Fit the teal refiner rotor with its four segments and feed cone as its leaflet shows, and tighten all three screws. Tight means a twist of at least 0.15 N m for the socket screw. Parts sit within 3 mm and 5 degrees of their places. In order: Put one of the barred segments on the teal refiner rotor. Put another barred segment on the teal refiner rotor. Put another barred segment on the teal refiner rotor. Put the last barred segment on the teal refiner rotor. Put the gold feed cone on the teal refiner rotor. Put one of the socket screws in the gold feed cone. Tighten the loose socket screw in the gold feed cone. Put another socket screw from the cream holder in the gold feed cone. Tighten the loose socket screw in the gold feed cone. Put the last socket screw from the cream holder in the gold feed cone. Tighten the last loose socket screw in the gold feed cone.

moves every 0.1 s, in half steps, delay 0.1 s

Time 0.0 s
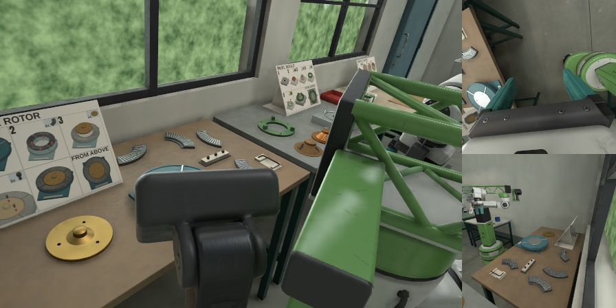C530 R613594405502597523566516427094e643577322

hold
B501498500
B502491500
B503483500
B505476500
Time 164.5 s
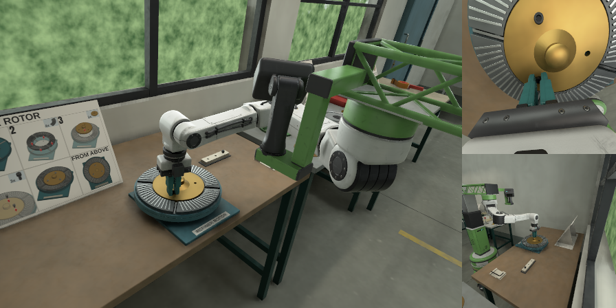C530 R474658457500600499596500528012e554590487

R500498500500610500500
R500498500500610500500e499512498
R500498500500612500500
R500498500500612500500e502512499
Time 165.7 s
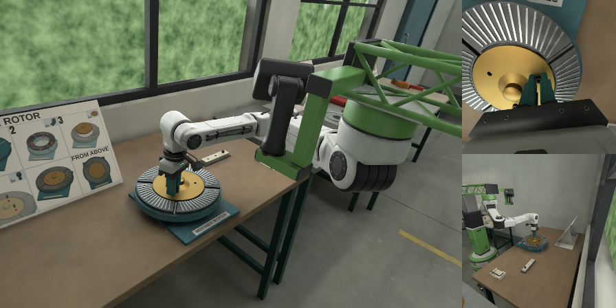C530 R474659457500600500440500420012e555601485

R500498500500612500500
R500498500500610500500e498522494
R500498500500610500500
R500498500500610500500e501520494
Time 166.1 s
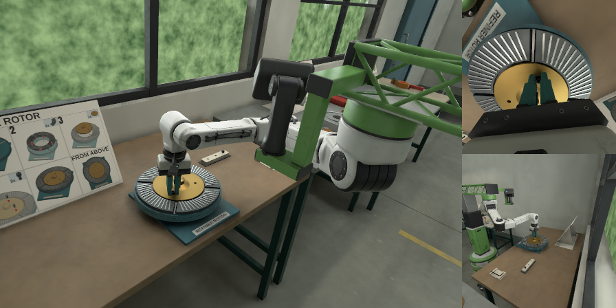C530 R474659457500600501400500491012e555606484

R500498500500610500515
R500498500500610500507e500524493
R500498500500604500500
R500498500500564500500
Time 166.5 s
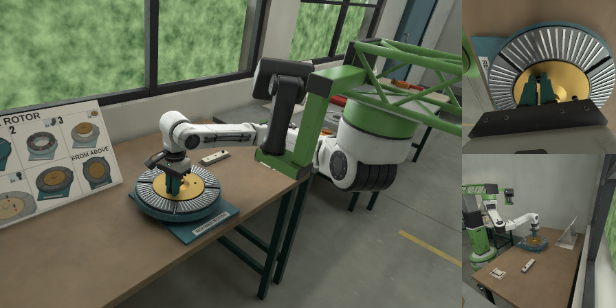C530 R474658457501600500425500566015e554611483

R501500497500522500500
hold
hold
hold
hold
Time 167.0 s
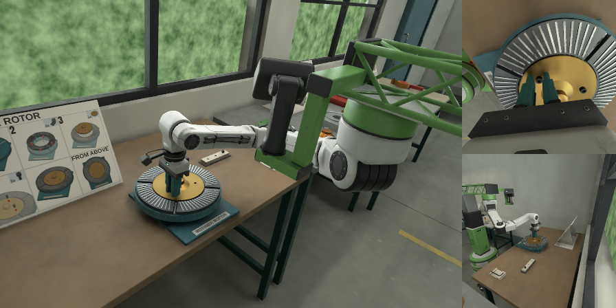C530 R474659456501600500432500573019e554612482

R500498500500458500500e502484506
R500498500500414500500
R501498502500398500500e504474509
R500500500500398500500
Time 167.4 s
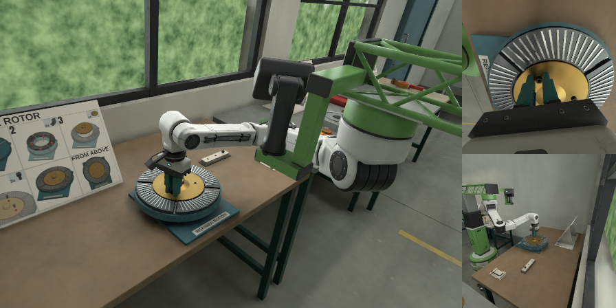C530 R474658456500600500405500531019e554608484

R500500500500398500500e503476508
R500498500500398500500
R501498502500398500500e502478506
R500498500500398500500
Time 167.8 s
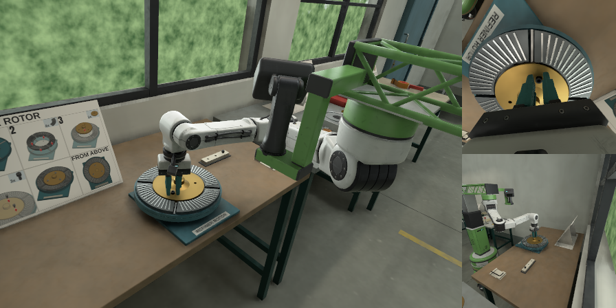C530 R474658457500600501410500456019e555603485

R500498500500398500500e502476506
R502500499500398500500
R500498500500396500500
R500498500500396500500e499482503
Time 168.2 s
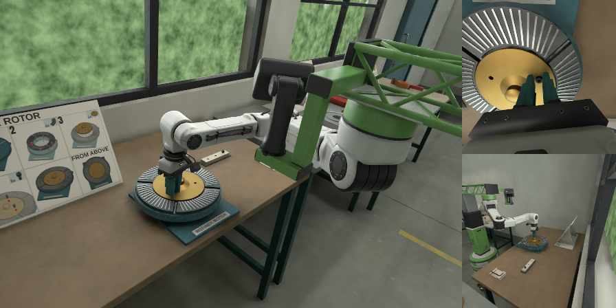C530 R474658457499600500467500406019e555599486

R500498500500398500500
R502498499500398500500e497480502
R499500498500398500500
R499498498500398500500
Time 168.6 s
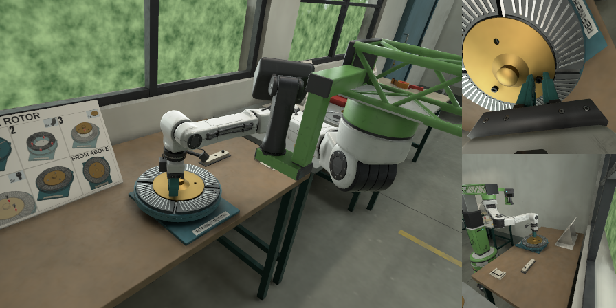C530 R473658456499600500542500409019e555595486

R502498499500398500500e496484501
R503498501500398500500
R500498500500398500500e496484501
R500500500500398500500
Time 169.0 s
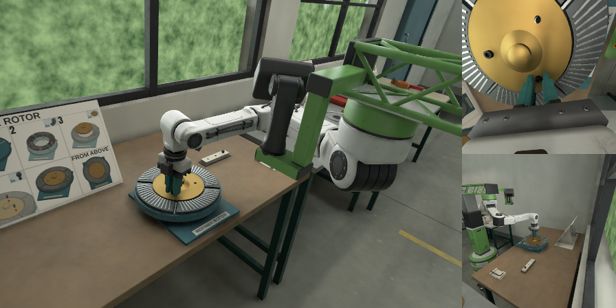C530 R474658456500600499593500464019e554592487

R500500500500396500500e498484501
R500498500500396500500
R500498500500398500500
R500498500500398500481e497490499
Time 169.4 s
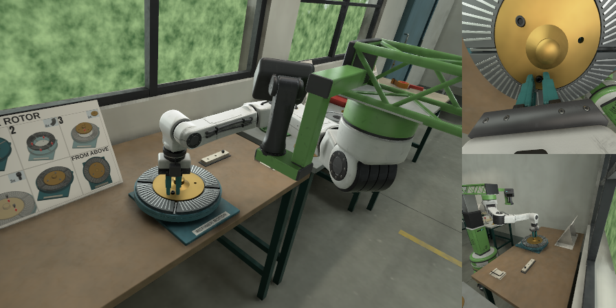C530 R474658456500600499592500540019e553590487

R500498500500398500500
R500498500500404500500e501486502
R500500500500440500500
R500498500500486500500
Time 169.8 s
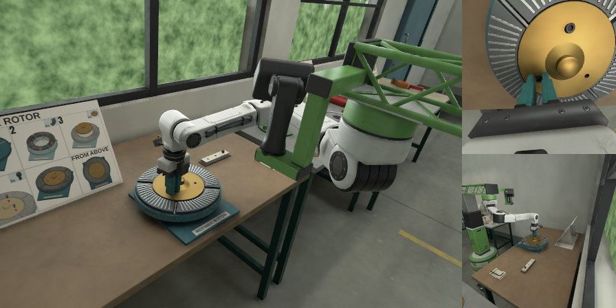C530 R474658457501600500550500587013e553587487

R502498499500544500500
R502498499500588500500e506506501
R502498499500608500500
R502498499500612500500
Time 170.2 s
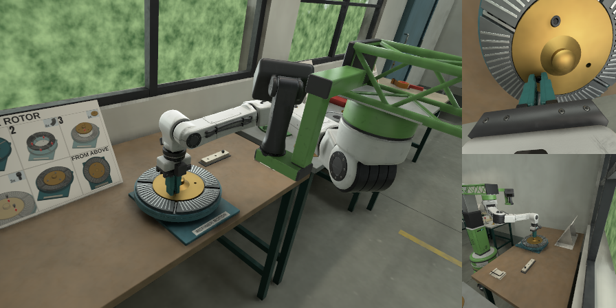C530 R474658457501600500587500550012e553589487

R502498499500612500500e506510501
R502498499500612500500
R499498498500610500500
R499498498500610500500e499512498
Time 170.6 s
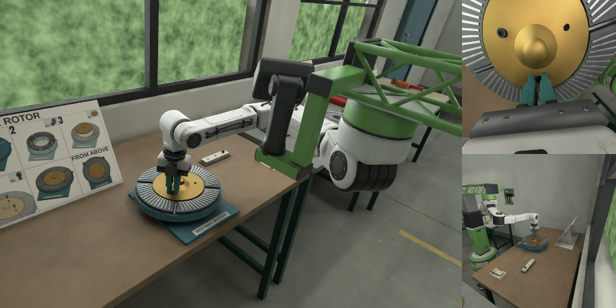C530 R474658457500600500595500469012e554592487

R500498500500612500500
R500498500500604500500e502514499
R500498500500564500500
R500498500500522500500
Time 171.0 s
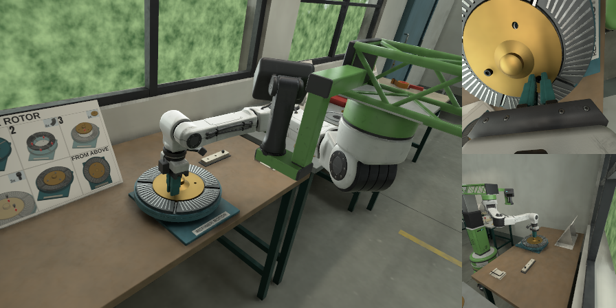C530 R474658457500600500554500416012e554594486

hold
hold
R499498498500500500515
R499498498500500500505
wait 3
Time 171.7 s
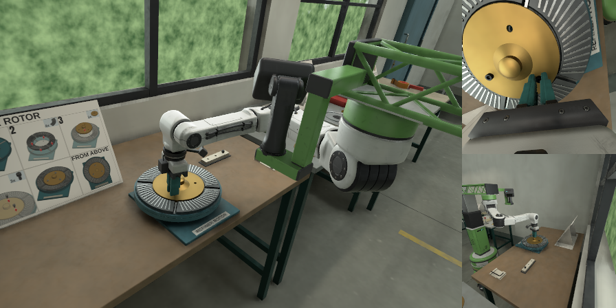C530 R473658456500600500552500415019e554594486

hold
hold
hold
R503500501500484500500
R502500499500458500500
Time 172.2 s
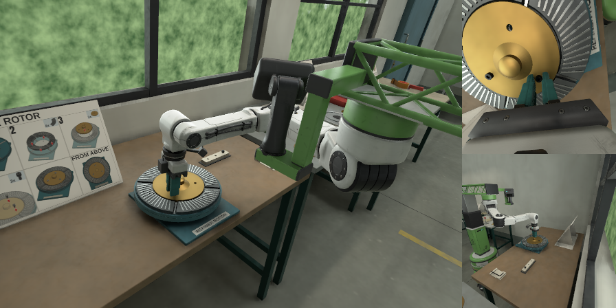C530 R473658456500600500553500415017e554594486

R500500500500438500500e498486501
R500500500500432500500
R500498500500446500500
R500498500498474501500
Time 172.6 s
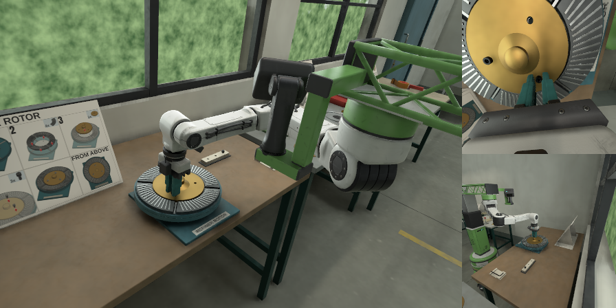C530 R474658456500600500584500446017e554592487

hold
hold
R500500500500500500483
hold
hold
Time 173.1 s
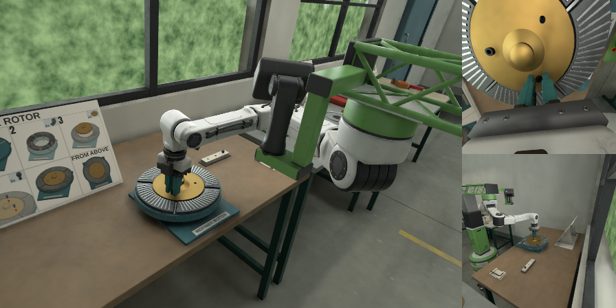C530 R474658457500600499588500452017e554593487

hold
hold
hold
hold
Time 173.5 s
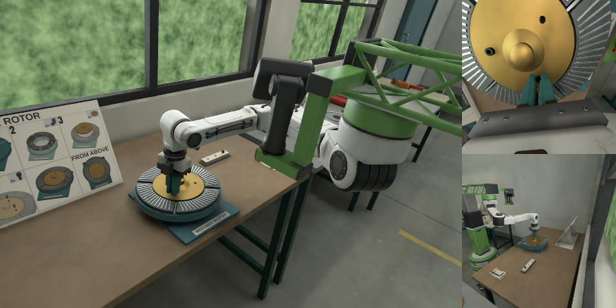C530 R474658457500600499588500452010e554593487

hold
R500498500500546500500
R500498500500592500500e499510498
R500498500502606499500
R500498500502608499500e499510498
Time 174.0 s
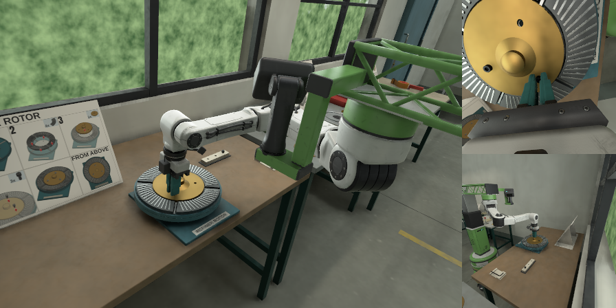C530 R474658457500600500551500414010e554595486

R500498500500608500500
R500498500500608500500
R500498500500608500500e501516497
R500498500500608500500
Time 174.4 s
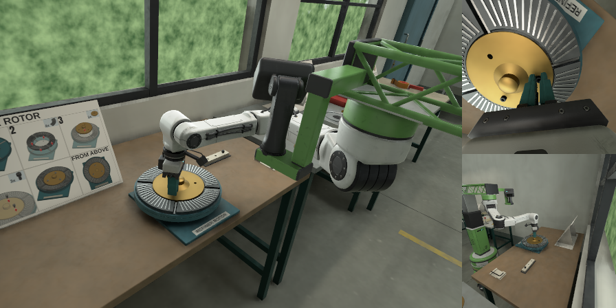C530 R474658457500600500472500404010e555598486

R500498500500608500500e501514497
R500498500500608500500
R500498500501608502500
R500498500500608500500e499520496
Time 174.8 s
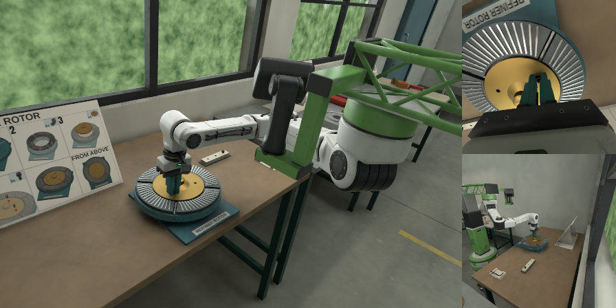C530 R474658457500600500411500454010e555603485

R500498500500610500500
R500498500500602500500e499516496
R500498500500564500500
R500498500500524500500
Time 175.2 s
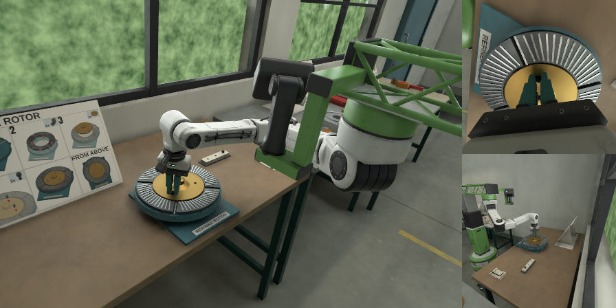C530 R474658457500600500402500519012e555606484

hold
hold
R499498498500500500515
R499498498500500500507
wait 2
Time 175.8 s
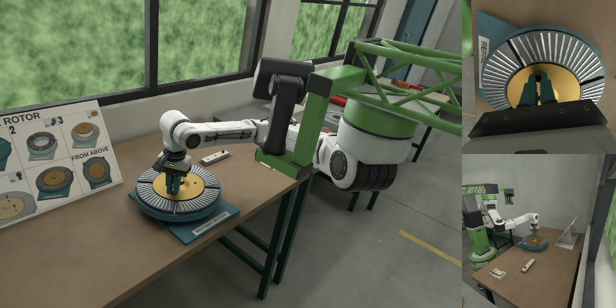C530 R474658457500600500402500521012e555606484

hold
R502500499
hold
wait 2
R501500502500468500500
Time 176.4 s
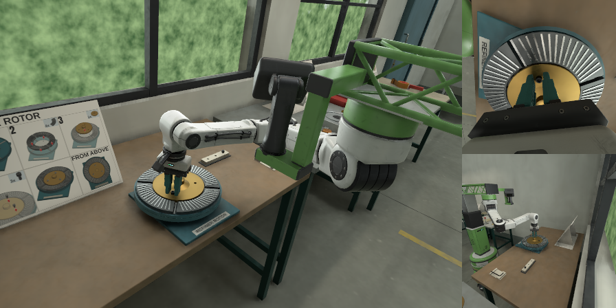C530 R474658456500600500402500521019e555606484

R501500502500436500500
R500500500500424500500e502480506
R500500500500428500500
R500498500500454500500
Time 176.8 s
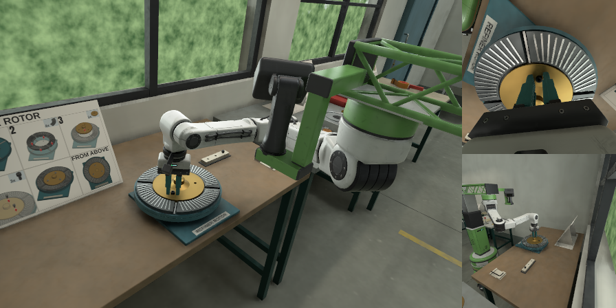C530 R474658457500600501403500476019e555603485

hold
R500500500500498500500
R500500500500500500481
hold
hold
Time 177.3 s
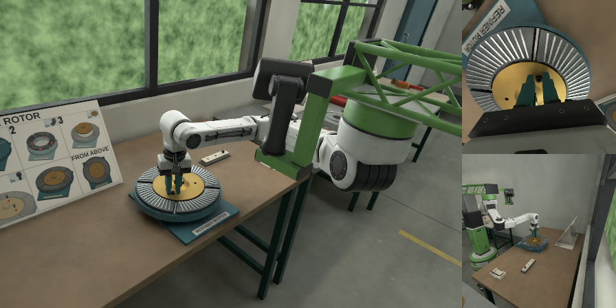C530 R474658457500600500407500463019e555603485

hold
hold
hold
hold
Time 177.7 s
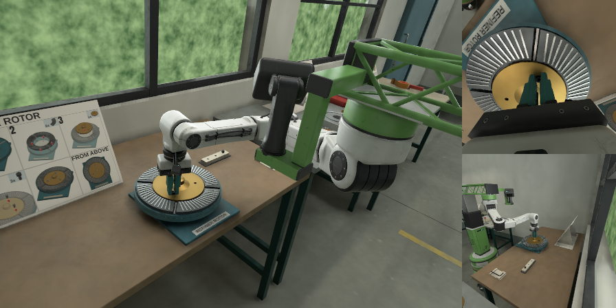C530 R473658457500600500407500463010e555603485

hold
R502498499500546500500
R502498499500592500500e499518496
R500500500500500500500
hold
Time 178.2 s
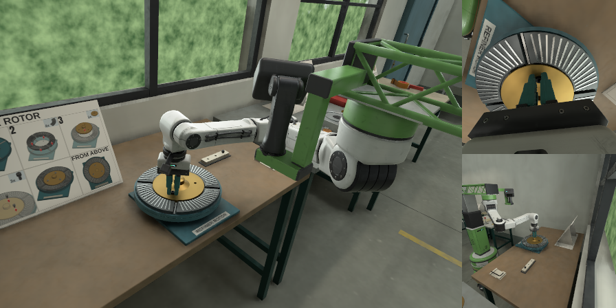C530 R474658457500600500401500484012e555604485

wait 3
R500500500500500500514
R500500500500500500508
hold
hold
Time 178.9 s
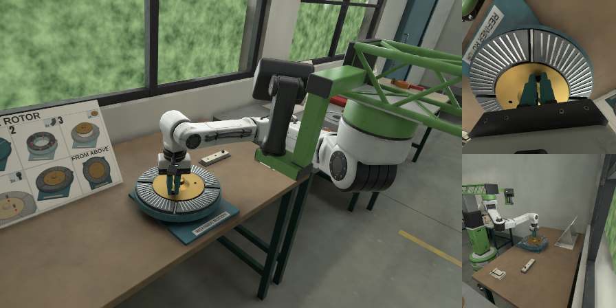C530 R474658457500600500403500475013e555604485

hold
R502498499
hold
hold
R500498500500494500500
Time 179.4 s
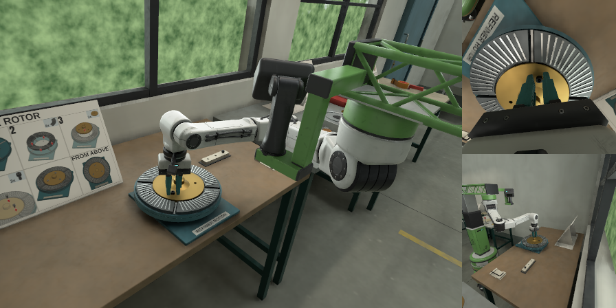C530 R474658457500600500403500475019e555604485

R500498500500454500500
R500496500500412500500e498480504
R500496500500394500500
R500496500500390500500e499472506
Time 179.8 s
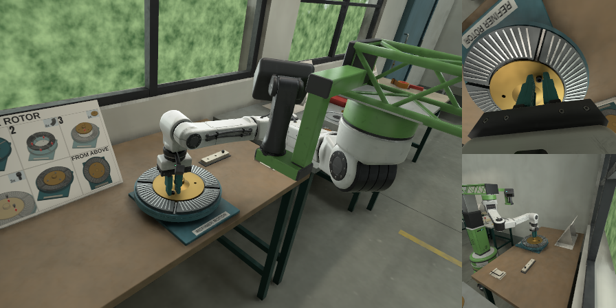C530 R474658457500600500423500436019e555601485

R500496500502390499500
R500494500502390499500
R500494500500390500500e499480503
R500494500500390500500
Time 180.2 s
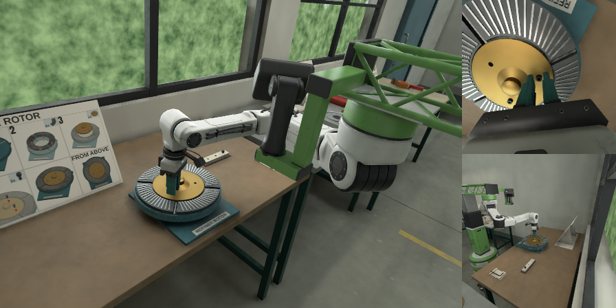C530 R474657457500600501495501400019e554596486

R500494500500390500500e499478503
R502494499500398500500
R500486500500436500500
R502478503500476500505
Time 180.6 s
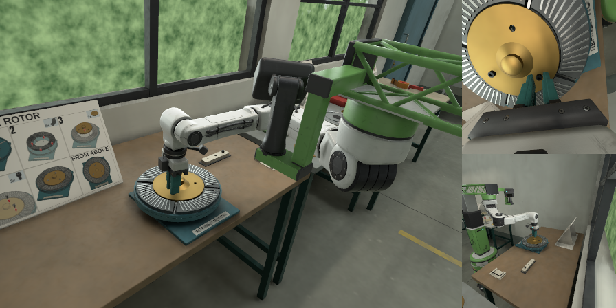C530 R474656457499600500565501424019e555592487

R507472517500490500500
R516470535500488500500
R524478558500478500500e539480512
R531490580499470498500e549484513
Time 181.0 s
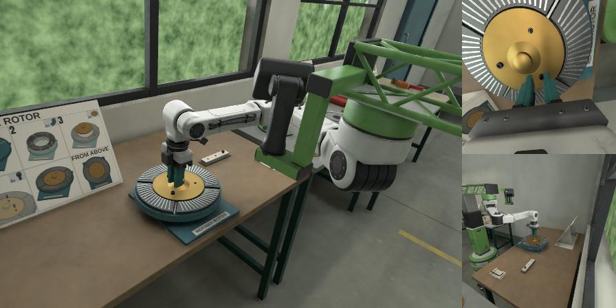C530 R476650462499600500574501432024e560588489

R537500593499466498500e551492512
R540504596500466500500e553494511
R541504598500464500500
R540504601500462500500
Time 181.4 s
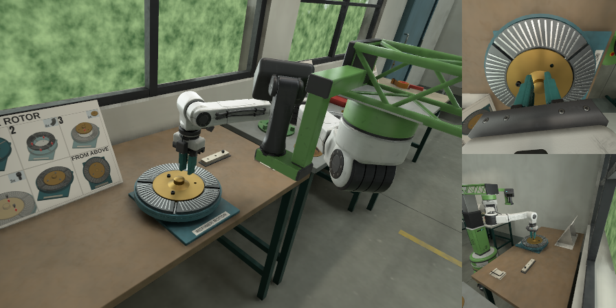C530 R484650482500600500588500453024e571587491

R540506601500462500500
R540506601501464502500e535496503
R540506601503464501500e526490502
R540506601502462499500
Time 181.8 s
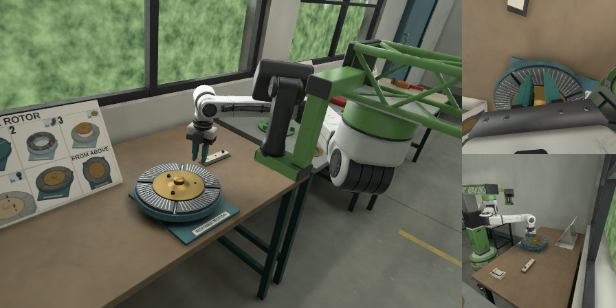C530 R493651504499600499598500479024e578587491

R541506598500462500500
R542504599501464502500
R540504601503464501500e500500500
R539506599503462501500e493498500
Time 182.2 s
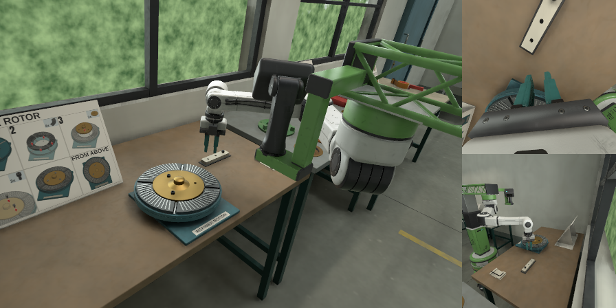C530 R502653526499600499600501507024e580588492

R539508599500462500500e477500498
R539510594500464500500
R531518580503470501500
R525532560503478501500
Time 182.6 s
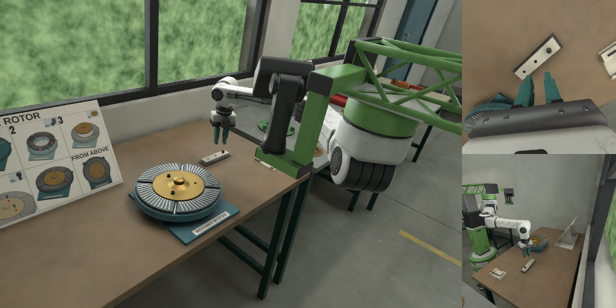C530 R510655547500600499594501533024e574589491

R513536537502486499500
R504538517502492499500
R501530504
R499516503
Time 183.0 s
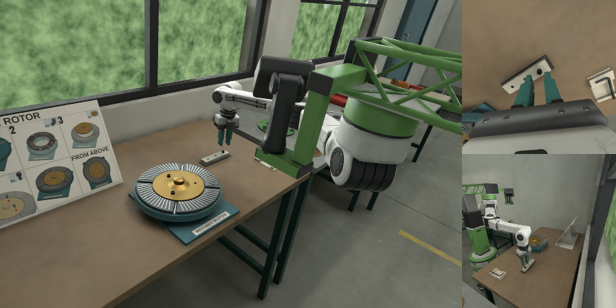C530 R513663554500600499591500542024e569594490

hold
R499502498
hold
hold
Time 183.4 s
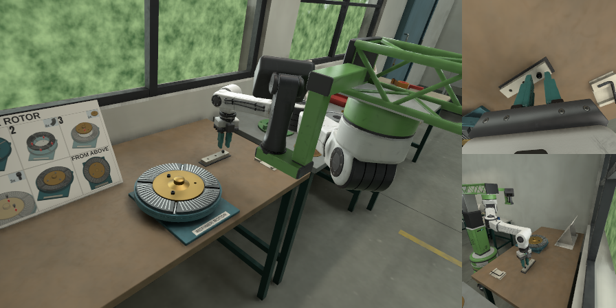C530 R513664554500600500591500542024e569594490

hold
R499506498
R501512497
R501518497
R502520499
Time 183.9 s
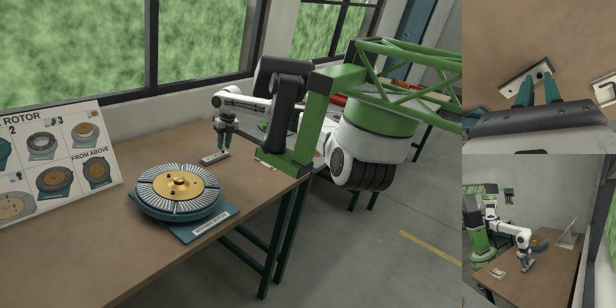C530 R513666554500600500591500542024e569596490

R500518500
R500512500
hold
hold
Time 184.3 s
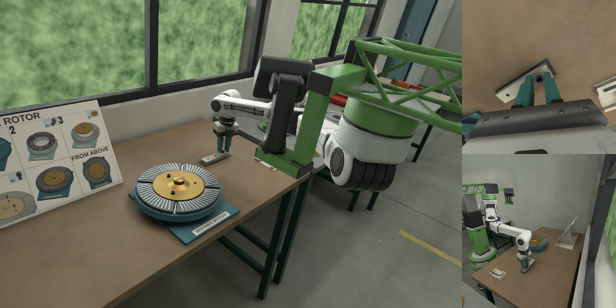C530 R513669554500600500591500542024e568597489

R502500499500500500483
hold
hold
hold
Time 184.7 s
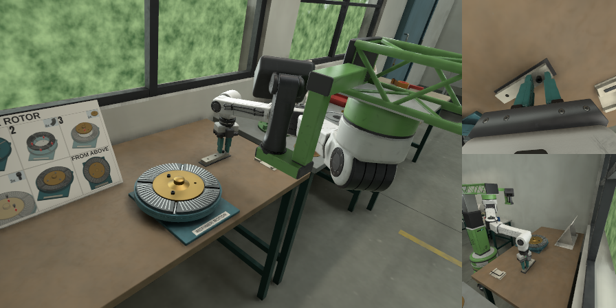C530 R513670554500600500591500542024e568597489

hold
R500498500
hold
hold
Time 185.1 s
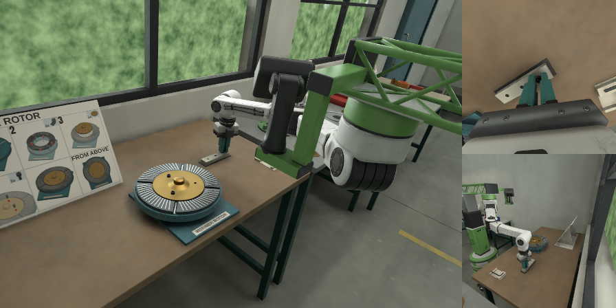C530 R513669554500600500591500542012e568597489

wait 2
R500494500
R500488500
R500474500e506480506
R500458500
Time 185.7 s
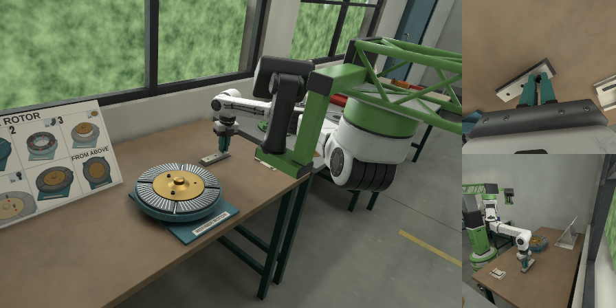C530 R513667554500600500591500542012e569595490

R500434500
R498420494498498501500
R496424483498492501500
R492436469500486500500e529460505
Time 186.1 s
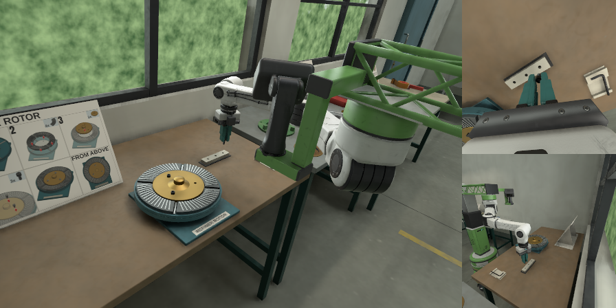C530 R512652552499600500590501544012e573588491

R486456449499478498500
R483476434499470498500
R479492425500466500500
R479498421498464501500e530494502
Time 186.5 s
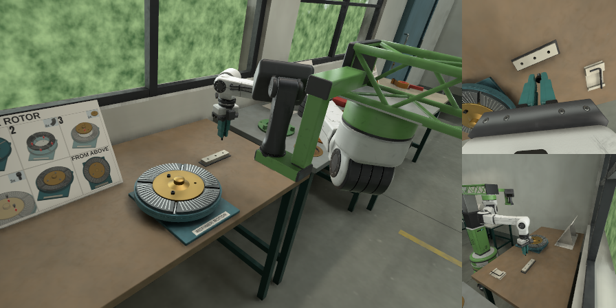C530 R509645539500600501579500562012e581583492

R476500417497464499500
R476498417497464499500
R477500419498464501500
R477498419500464500500
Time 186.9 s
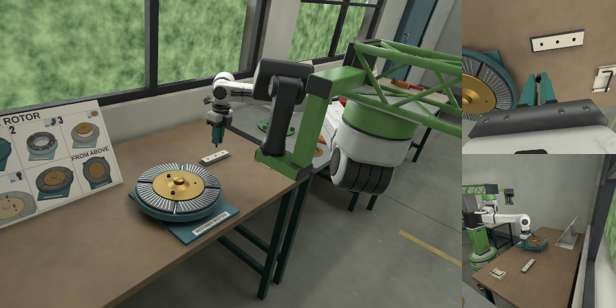C530 R504645522500600500559500581012e585583492

R475498418500462500500e498494501
R475498418498462501500e494492502
R477500419498464501500
R477500419500464500500
